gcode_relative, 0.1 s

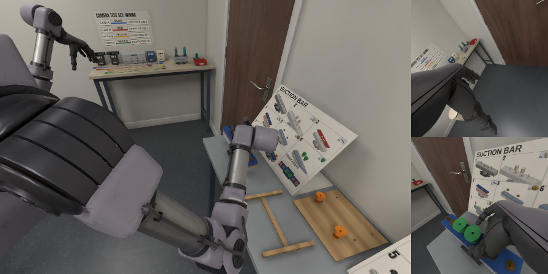R 582 -350 124, 30 61 -73, 84 -53 -10, 32, tips 15 14 124, 23 78 125, 5 44 74, -11 40 66, -27 38 59. L 593 425 346, 0 0 -100, -100 0 0, 96, tips 15 12 123, 26 -105 124, 5 -106 125, -16 -106 122, -40 -102 103. Base. Camera -51 -409 623, 74 27 -62, 35 -94 1

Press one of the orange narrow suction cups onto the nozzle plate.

T1 G91 G1 X-5.4 Y-7.0 Z5.7 A-0.5 B0.3 C-3.6 S31.9
